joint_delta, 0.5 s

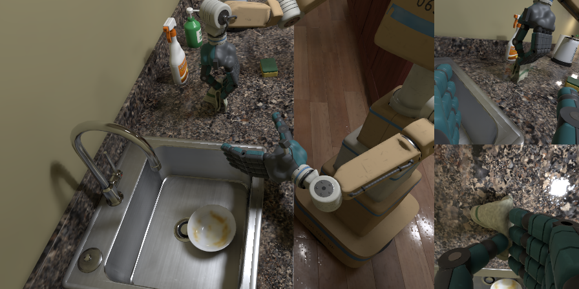R joints 26 39 87 -141 111 48, 525 -443 985, 1 0 -100, -74 67 -1, 0, tips 0 -11 176, 43 14 182, 14 14 182, -14 14 182, -43 14 182. L joints 48 -4 24 92 -74 -7, 594 -168 989, 0 -99 -11, -97 -2 23, 156, tips 0 97 180, 43 -93 183, 14 -93 183, -14 -93 183, -43 -93 183. Torso joints 640. Camera 974 258 1650, -32 -56 -77, -81 58 -8

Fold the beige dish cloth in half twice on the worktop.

R510505499506517561500t500511495i500495498m500495498r500495498l500495498 L500500501500500500500
